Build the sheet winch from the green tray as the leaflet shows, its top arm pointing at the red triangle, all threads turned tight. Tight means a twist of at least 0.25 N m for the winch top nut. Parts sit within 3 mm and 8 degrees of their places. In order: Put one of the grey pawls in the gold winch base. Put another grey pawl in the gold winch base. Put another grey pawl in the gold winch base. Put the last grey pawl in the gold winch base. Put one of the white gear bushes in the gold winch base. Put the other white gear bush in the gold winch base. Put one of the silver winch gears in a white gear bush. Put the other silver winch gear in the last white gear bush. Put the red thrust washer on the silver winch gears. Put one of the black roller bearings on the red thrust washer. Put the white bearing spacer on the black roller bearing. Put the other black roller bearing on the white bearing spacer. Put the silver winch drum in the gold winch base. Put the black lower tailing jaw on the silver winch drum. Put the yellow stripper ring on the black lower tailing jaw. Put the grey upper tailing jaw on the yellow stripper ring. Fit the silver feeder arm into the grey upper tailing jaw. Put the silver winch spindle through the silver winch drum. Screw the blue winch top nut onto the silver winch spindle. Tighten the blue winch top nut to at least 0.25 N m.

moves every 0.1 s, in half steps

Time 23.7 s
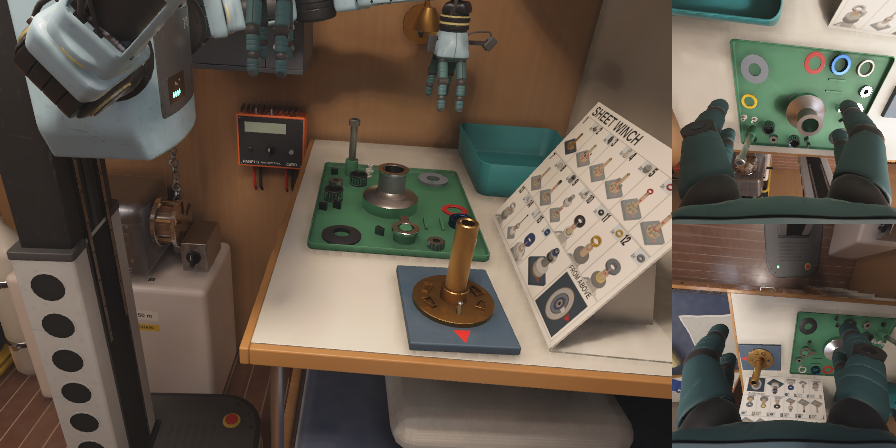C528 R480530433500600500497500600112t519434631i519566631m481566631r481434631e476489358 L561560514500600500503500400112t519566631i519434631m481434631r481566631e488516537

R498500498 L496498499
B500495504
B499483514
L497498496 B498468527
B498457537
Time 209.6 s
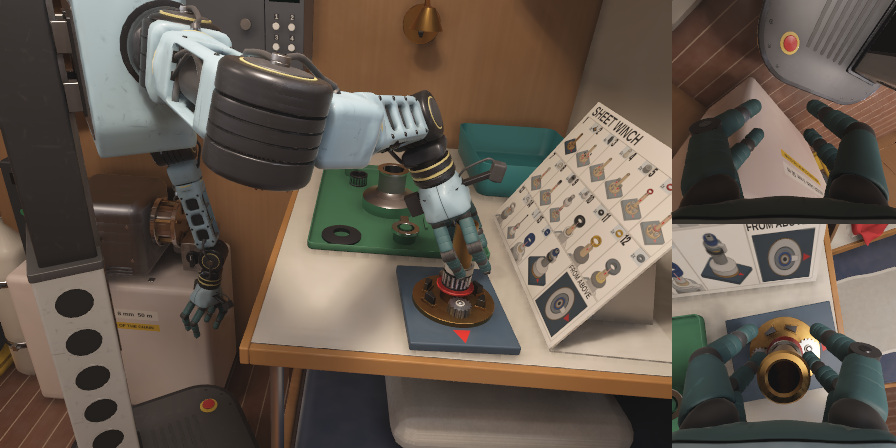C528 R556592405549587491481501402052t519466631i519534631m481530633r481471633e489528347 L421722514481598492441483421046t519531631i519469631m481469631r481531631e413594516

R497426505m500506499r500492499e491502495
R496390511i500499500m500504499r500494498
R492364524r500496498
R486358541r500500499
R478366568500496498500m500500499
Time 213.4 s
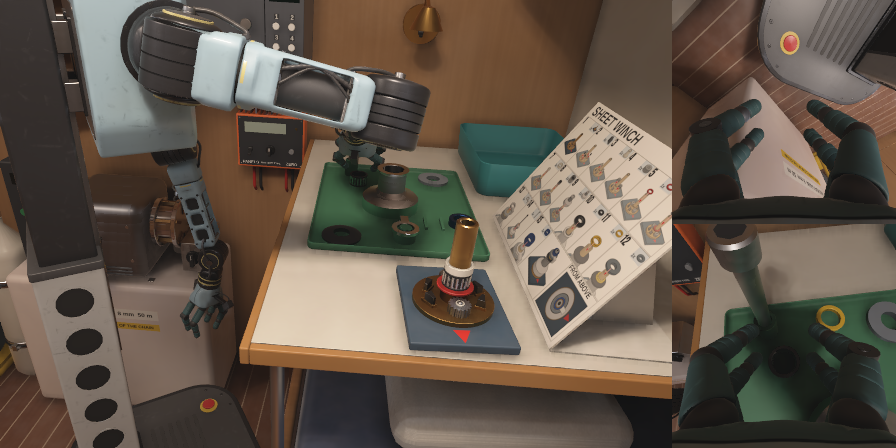C528 R520602527513568572598500482051t519467631i519533631m481534631r481467631e521543415 L421722514482598492441483421046t519531631i519469631m481469631r481531631e412594517

R499530496
R500528498
R498520498
R498510498
hold
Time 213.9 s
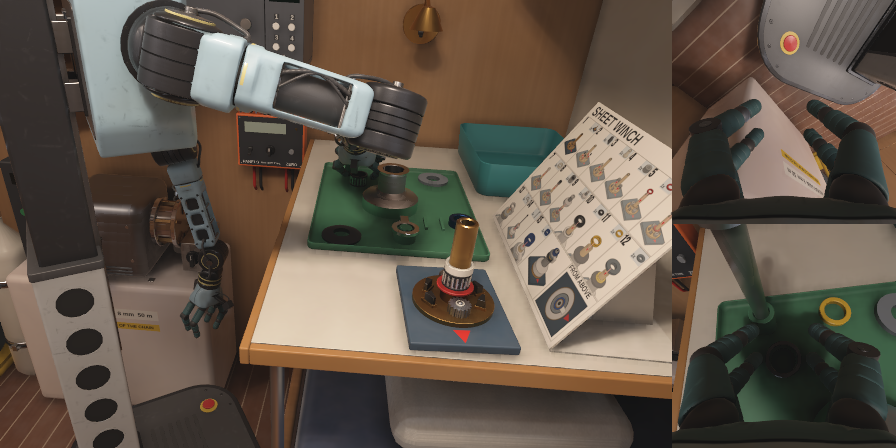C528 R521607527513568572598500482051t519467631i519533631m481534631r481467631e521546415 L421722514482598492441483421046t519531631i519469631m481469631r481531631e412594517

R498502498
hold
hold
hold
Rm500489501r500513500
hold
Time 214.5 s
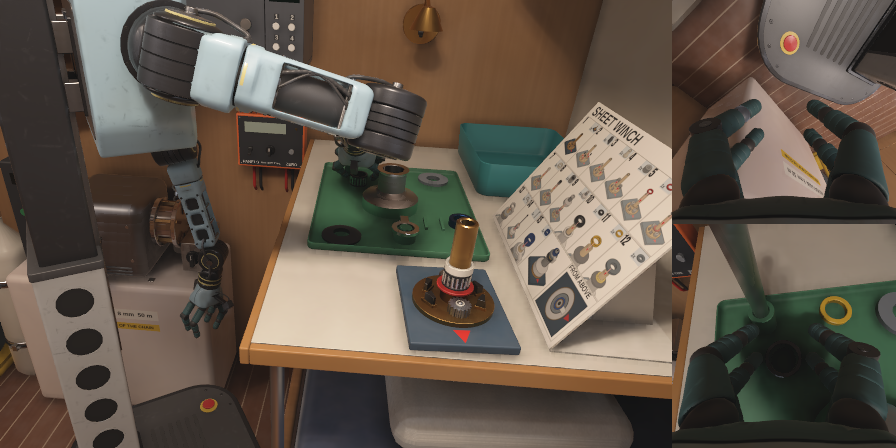C528 R521608527513568572598500482051t519467631i519533631m481533631r481467631e521546415 L421722514482598492441483421046t519531631i519469631m481469631r481531631e412594517

Rm500488500r500513500
Rm500487499r500513499
Rm500486498r500514498
Rr500514497
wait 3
R498486500e504486501
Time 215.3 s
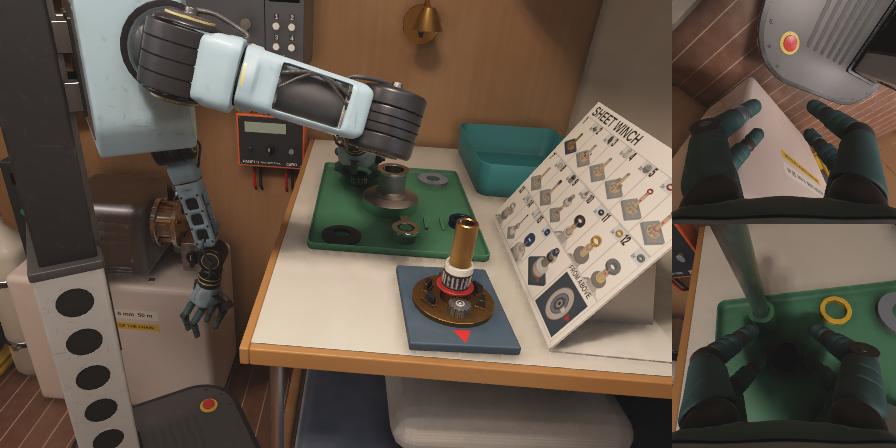C528 R520607527513568572598500482051t519467631i519533631m481528633r481474633e521546415 L421722514482598492441483421046t519531631i519469631m481469631r481531631e412594517

R499466496 Le501500494
R503428483502504500500
R508396462502508500500
R516382433500512500500
R523388403500516500500
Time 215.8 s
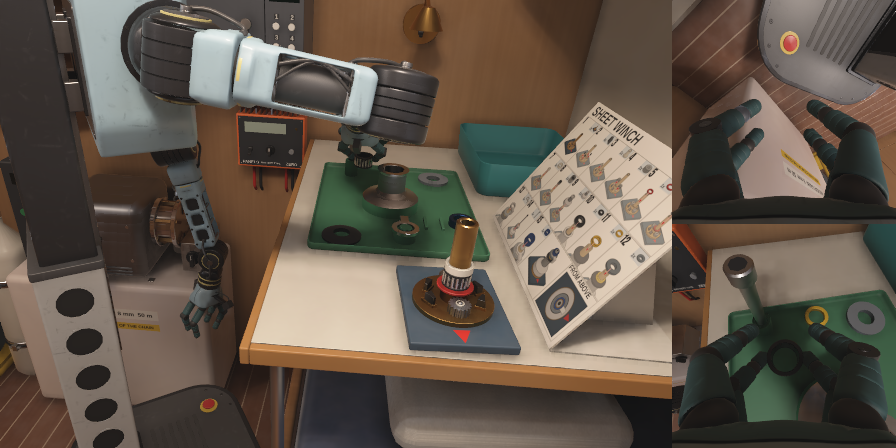C528 R523591520517568571597500477051t519467631i519533631m481528633r481474633e523539409 L421722514482598492441483421046t519531631i519469631m481469631r481531631e413594516

R530404380500518500500
R535422363500520500500e483454367
R538440352500522500500e468462359
R539452348498524500500
R539462346498526500500
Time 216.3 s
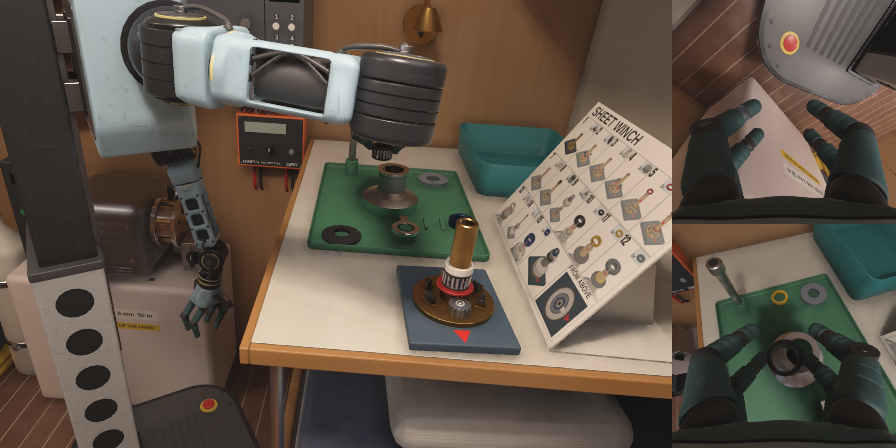C528 R531577492527568568593500463051t519467631i519533631m481528633r481474633e519530382 L421722514481598492441483421046t519531631i519469631m481469631r481531631e413594516

R538466344498526500500
R538470342500526500500
R538470342500526500500
R540470344500526500500
R540468344498526500500
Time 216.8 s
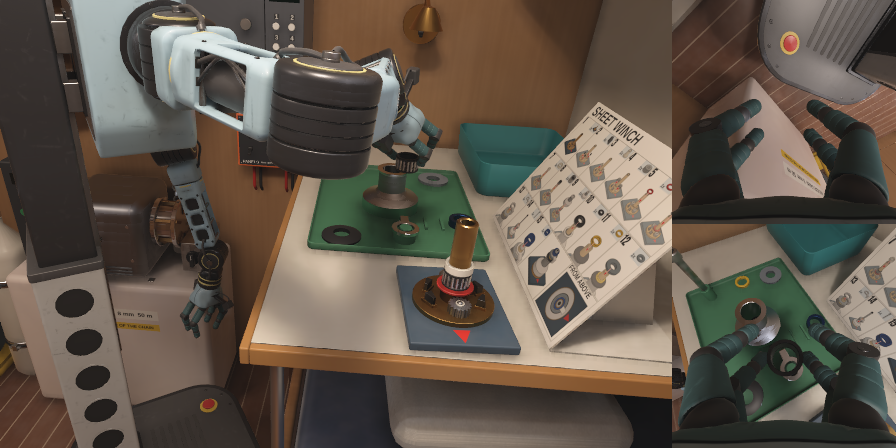C528 R539571461539567563585500447051t519467631i519533631m481528633r481474633e500528355 L421722514482598492441483421046t519531631i519469631m481469631r481531631e413594517

R540470344498526500500
R540470342498526500500e370506431
R540472342498524500500e372510447
R538474342500522500500e380514460
R538478344500520500500e392512472
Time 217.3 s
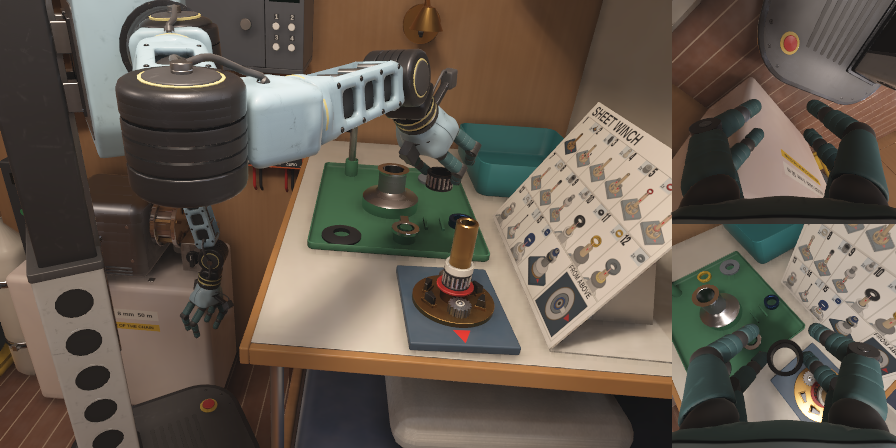C528 R548566429548568555575500434051t519467631i519533631m481528633r481474633e474529341 L421722514482598492441483421046t519531631i519469631m481469631r481531631e413594517

R537482348500518500500e408512482
R531494374500514500500
R522504408498510498500
R513508443
R507508469498504500500
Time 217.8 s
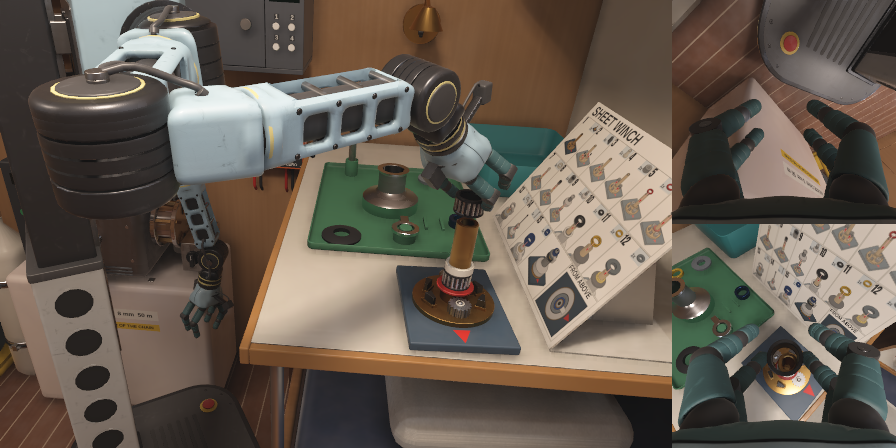C528 R554566408553568551570500428051t519467631i519533631m481528633r481474633e461531339 L421722514482598492441483421046t519531631i519469631m481469631r481531631e413594517

hold
R499502494500502500500
R498500498
hold
hold
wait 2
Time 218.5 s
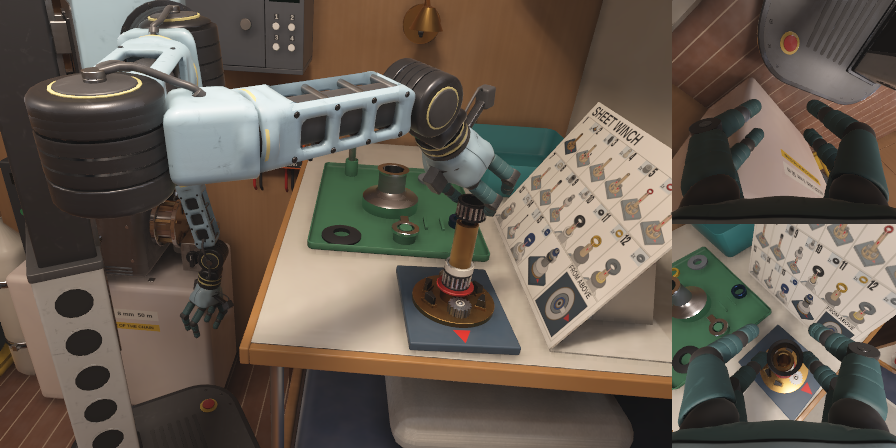C528 R554566407553568551569500428051t519467631i519533631m481528633r481474633e460531339 L421722514482598492441483421046t519531631i519469631m481469631r481531631e413594517

R496506503
R495514505
R495522505498500500500
R495532505
R496550503
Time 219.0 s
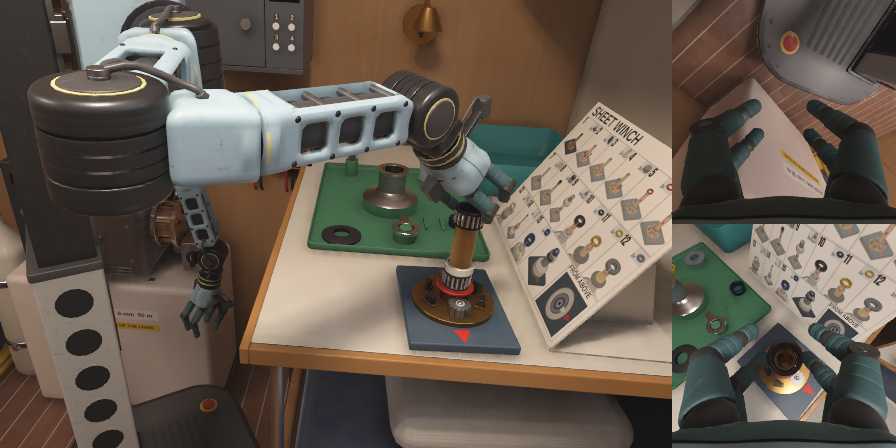C528 R554571407553568550569500428051t519467631i519533631m481528633r481474633e460530339 L421722514482598492441483421046t519531631i519469631m481469631r481531631e413594517

R496570501e504502501
R496578501e508504501
R496574501
R496556501
R496536501
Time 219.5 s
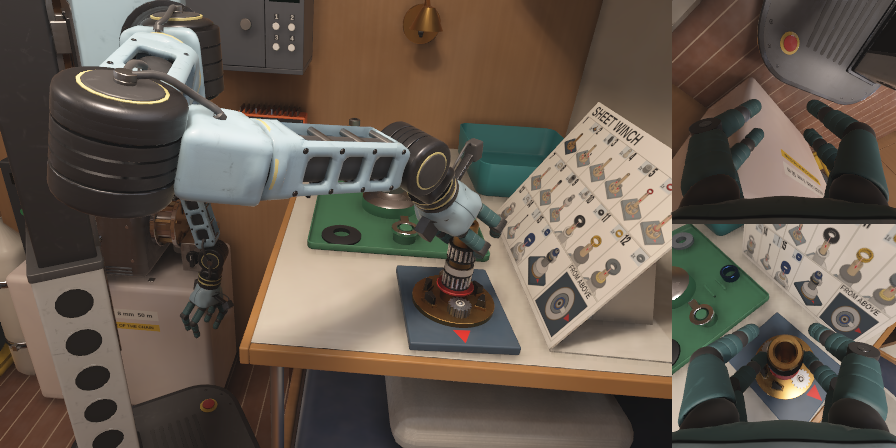C528 R554585407553568550569500428051t519467631i519533631m481528633r481474633e462530339 L421722514481598492441483421046t519531631i519469631m481469631r481531631e413594517

hold
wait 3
R498500500m500493499r500507499
Rm500499500r500499500
Rt500498500i500502500m500502500r500498500
R498496502t500495500i500505500m500504500r500496500
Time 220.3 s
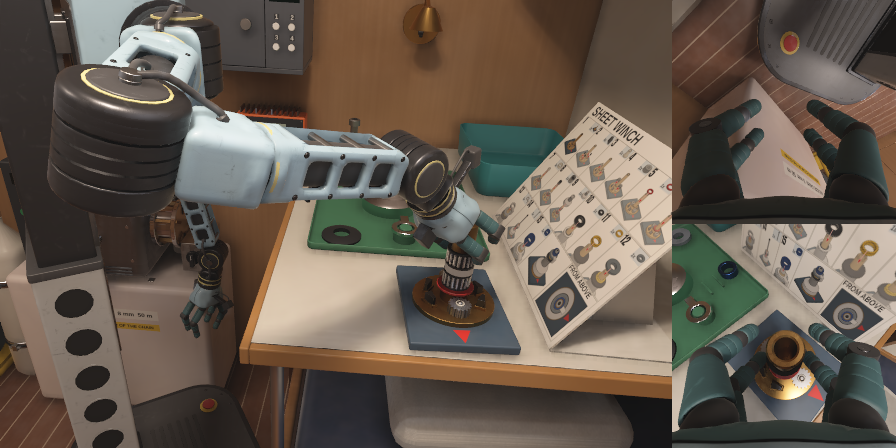C528 R554586407553569550569500428052t519466631i519534631m481529633r481472633e463530339 L421722514482598492441483421046t519531631i519469631m481469631r481531631e413594517

R498486502t500489500i500511500m500516498r500485498
R498468502t500487500i500513500m500520498r500479498
R497430509t500493500i500508500m500515498r500484498
R493394521498502502500t500497500m500507499e496502501
R489378548497502505500r500498500e521502503
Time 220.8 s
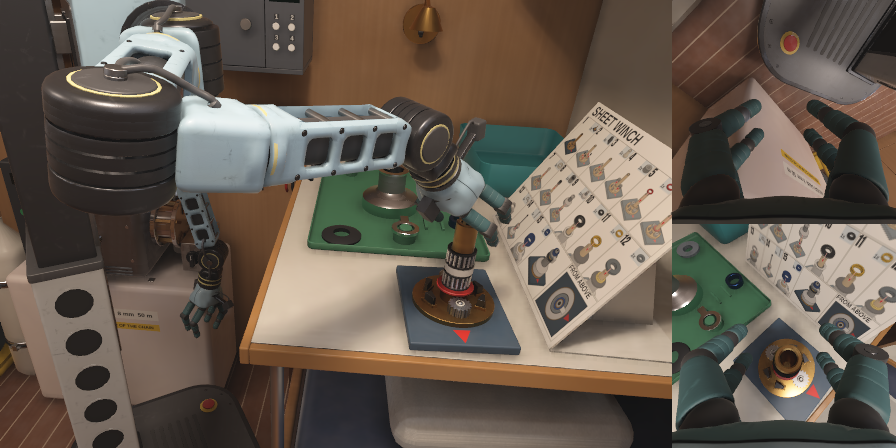C528 R554577408553569550569500427075t519454631i519545631m481546631r481454631e462530339 L421722514482598492441483421046t519531631i519469631m481469631r481531631e413594517

R484382577495502505500m500499500
R481416610495504505500
R477452635493504505500
R475492652493506507500
R472518656493506507500
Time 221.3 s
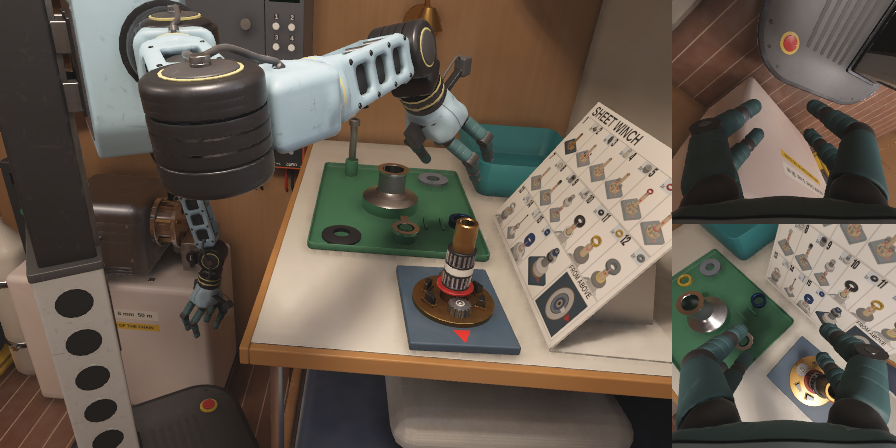C528 R550563433550574544567499425075t519454631i519545631m481546631r481454632e479528343 L421722514482598492441483421046t519531631i519469631m481469631r481531631e413594517

R472538656495506507500
R469548655495506507500
R469552653495506509500e638502620
R471556652495506509500e627504638
R471556652493504507500e611506651
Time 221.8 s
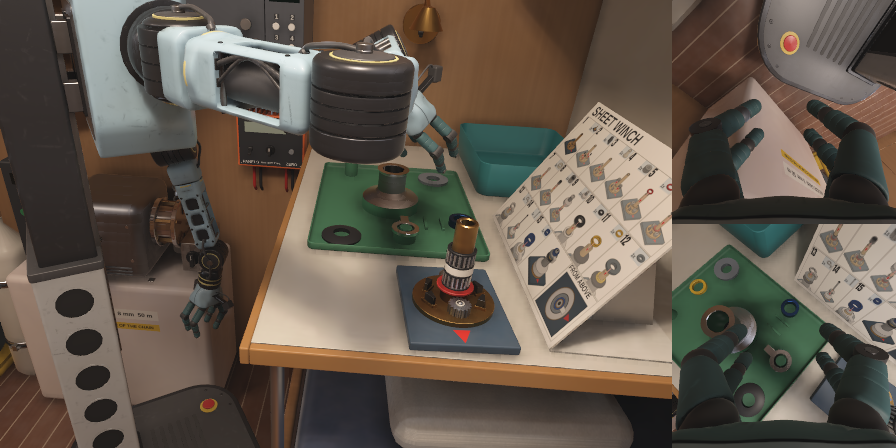C528 R545573464547579539563500423075t519454631i519545631m481546631r481454632e508527363 L421722514481598492441483421046t519531631i519469631m481469631r481531631e413594516

R471558650493504507500e592512660
R469558651495504507500e572518663
R470554644497504507500
R474546621
R480536590498502502500
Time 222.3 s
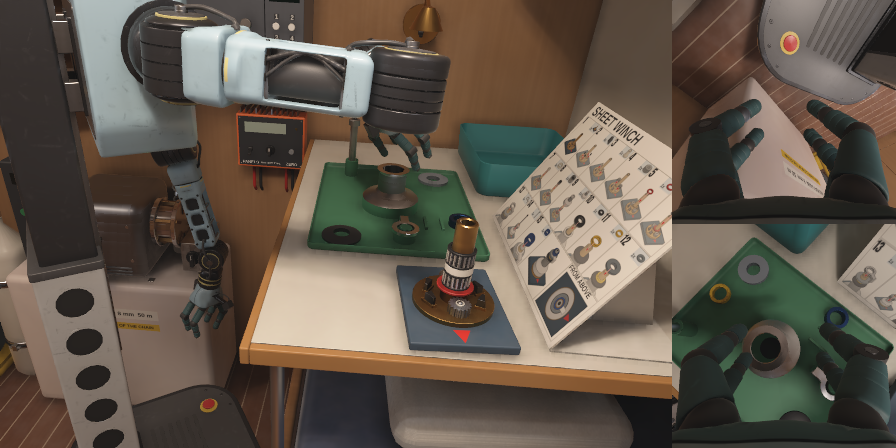C528 R540583490545582535561500421075t519454631i519545631m481546631r481454632e523531395 L421722514482598492441483421046t519531631i519469631m481469631r481531631e413594516

R487524557
R492514530
R496506513
hold
hold
hold
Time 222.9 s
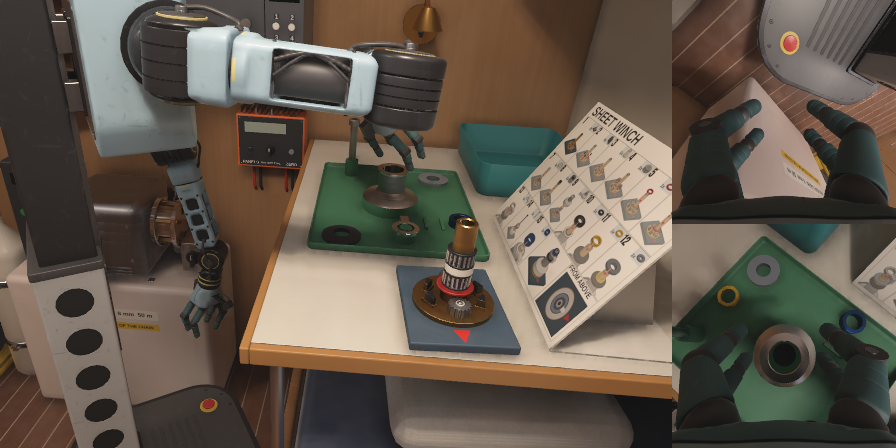C528 R539586498545583534561500421075t519454631i519545631m481546631r481454632e523532403 L421722514482598492441483421046t519531631i519469631m481469631r481531631e413594516

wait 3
R500508498500500502500
R500518498
R500530498
R500536498
R498534500
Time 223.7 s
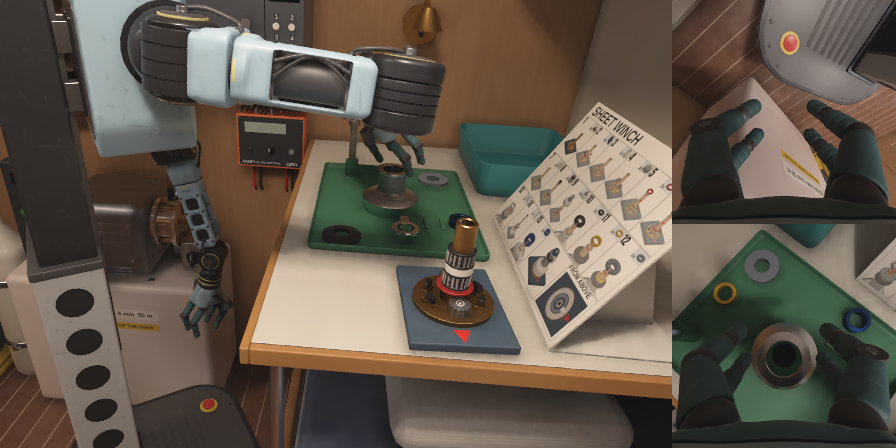C528 R539590497544583534561500421075t519454631i519545631m481546631r481454632e523534403 L421722514482598492441483421046t519531631i519469631m481469631r481531631e413594516

R498526500500498500500
hold
hold
R498502498500500500500
R498500498
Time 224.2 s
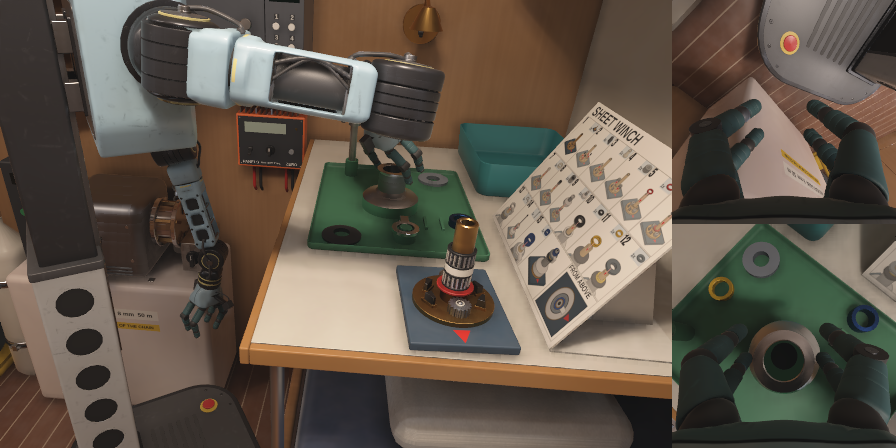C528 R539594498544583534561500421075t519454631i519545631m481546631r481454632e523536404 L421722514482598492441483421046t519531631i519469631m481469631r481531631e413594516

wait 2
Rm500484500r500516500
Rm500482501r500519501
Rm500484502
Rm500486501r500515501
Rm500486501r500515500
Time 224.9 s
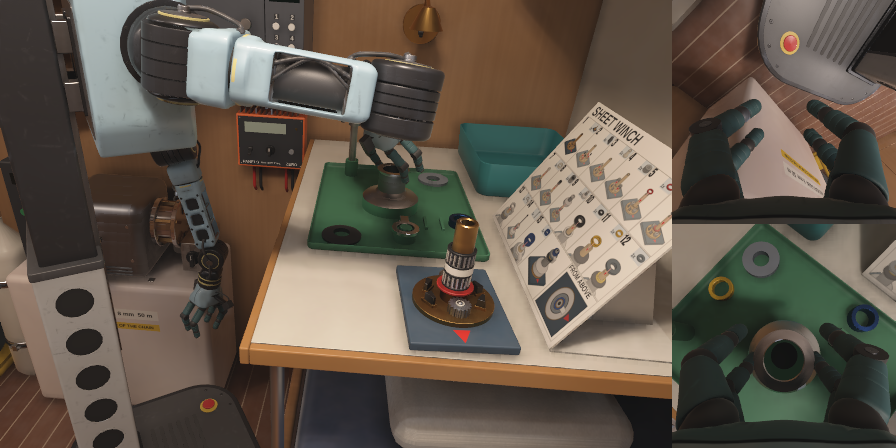C528 R539593497544583534561500421075t519454631i519545631m481535633r481465633e523536404 L421722514482598492441483421046t519531631i519469631m481469631r481531631e413594516

Rm500484500r500516500
hold
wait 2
R500492500
R500480498
R502452486
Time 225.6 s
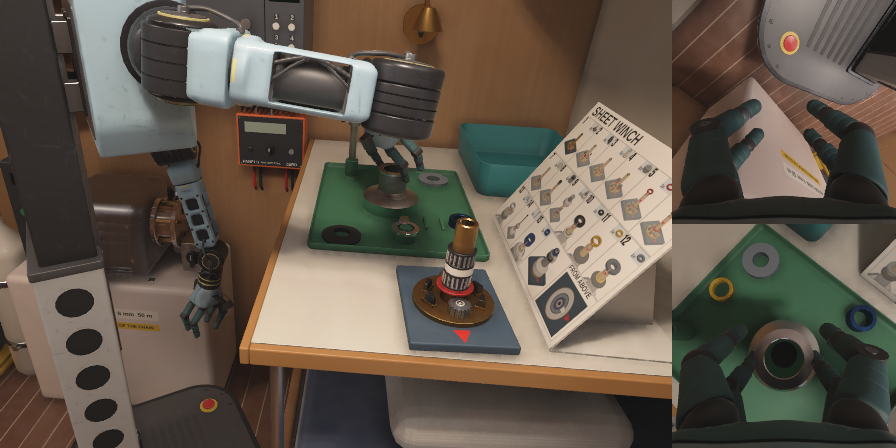C528 R539592497544583534561500421075t519454631i519545631m481535635r481465635e523535403 L421722514481598492441483421046t519531631i519469631m481469631r481531631e413594516

R503424469500502500500
R507408442500504500500
R508402422500506500500
R513410405500506500500
R516418394500508500500e474464401
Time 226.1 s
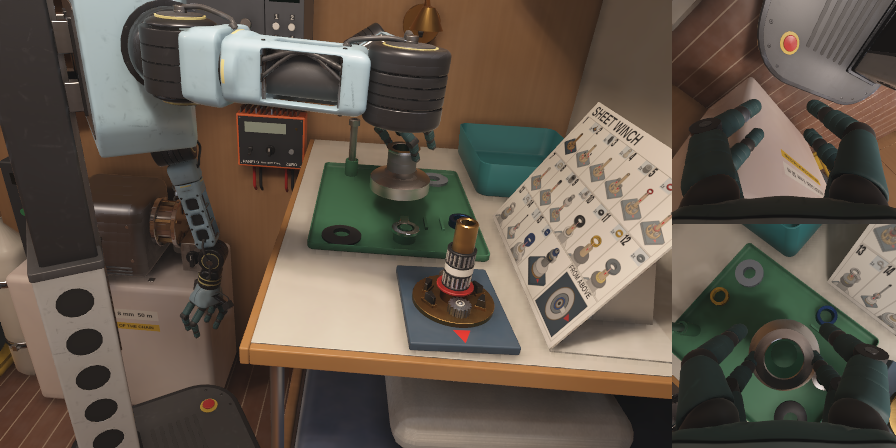C528 R541575484545583533559501419075t519454631i519545631m481535635r481465635e522529392 L421722514482598492441483421046t519531631i519469631m481469631r481531631e413594516

R519428388500508500500e466470396
R518434384498508500500e455476396
R518438382498508500500e448484399
R518442382498510500500e442490402
R518444380500510500500
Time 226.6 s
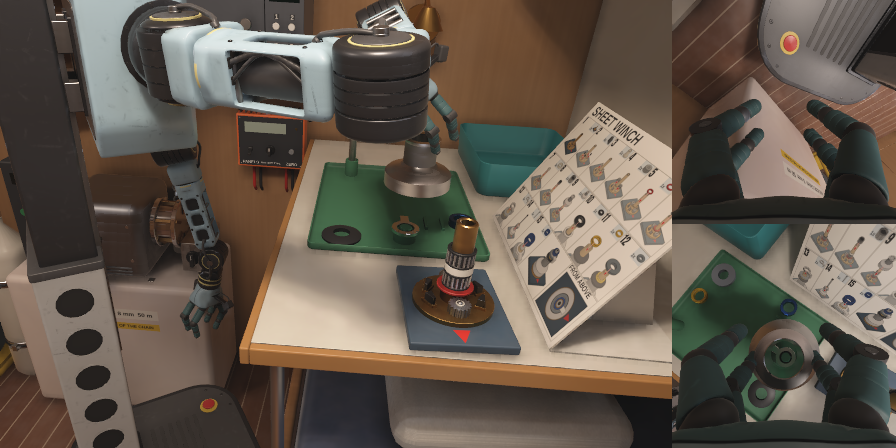C528 R546563461546583531554501416075t519454631i519545631m481535635r481465635e513524370 L421722514481598492441483421046t519531631i519469631m481469631r481531631e413594516

R518444380500510500500
R518446380498510500500
R520446380498510500500
R519446378498510500500
R519448378500510500500
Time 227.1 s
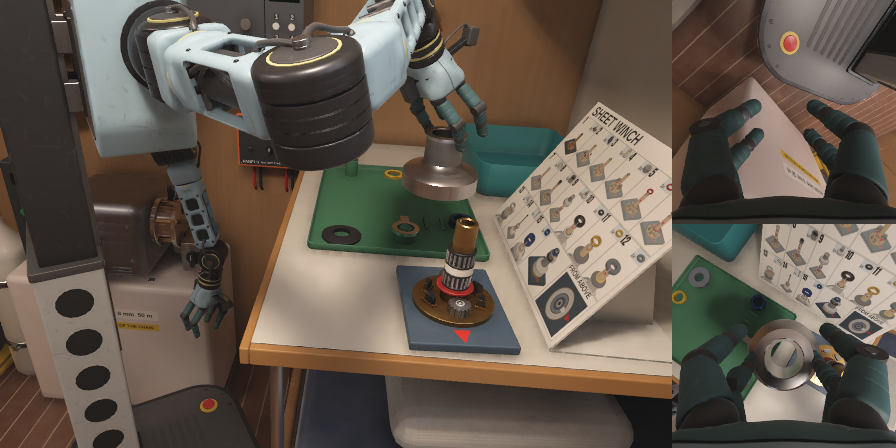C528 R550553436548583528549501413075t519454631i519545631m481535635r481465635e498525353 L421722514481598492441483421046t519531631i519469631m481469631r481531631e413594516

R519452376500508500500
R517460376500508500500
R517474378
R517490386498506500500e432520468
R511508413
